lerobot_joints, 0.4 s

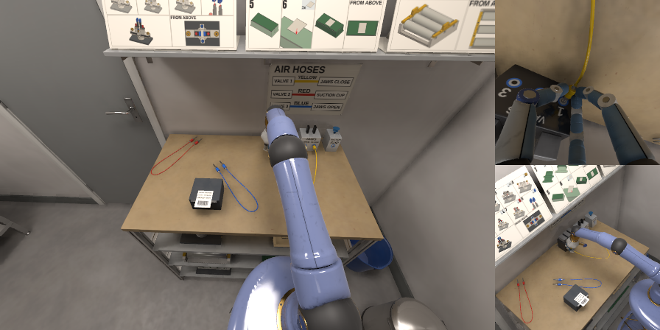R joints -15 59 -20 54 20 52 -90, 747 75 53, 29 1 -96, 4 100 3, 7, tips 0 -24 146, 6 1 147, -5 1 147. Torso joints 531. Base. Camera 19 154 695, 68 3 -73, 4 -100 0
{"j1.pos": -15.3, "j2.pos": 59.1, "j3.pos": -19.7, "j4.pos": 54.1, "j5.pos": 19.7, "j6.pos": 52.5, "j7.pos": -89.9, "grip.pos": 5, "thumb_x.pos": 0.0, "thumb_y.pos": -23.9, "thumb_z.pos": 146.1, "index_x.pos": 5.7, "index_y.pos": 1.3, "index_z.pos": 147.1, "middle_x.pos": -5.1, "middle_y.pos": 1.1, "middle_z.pos": 147.3, "t1.pos": 530.6, "forward.pos": 0.0, "left.pos": 0.0, "turn_left.pos": 0.0}

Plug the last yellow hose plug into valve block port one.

{"j1.pos": -14.9, "j2.pos": 60.0, "j3.pos": -19.7, "j4.pos": 52.1, "j5.pos": 19.7, "j6.pos": 53.2, "j7.pos": -89.7, "grip.pos": 9, "thumb_x.pos": 0.0, "thumb_y.pos": -18.2, "thumb_z.pos": 142.6, "index_x.pos": -6.8, "index_y.pos": -3.8, "index_z.pos": 138.0, "middle_x.pos": 7.6, "middle_y.pos": -4.1, "middle_z.pos": 138.2, "t1.pos": 530.6, "forward.pos": 0.2, "left.pos": 0.0, "turn_left.pos": 0.0}
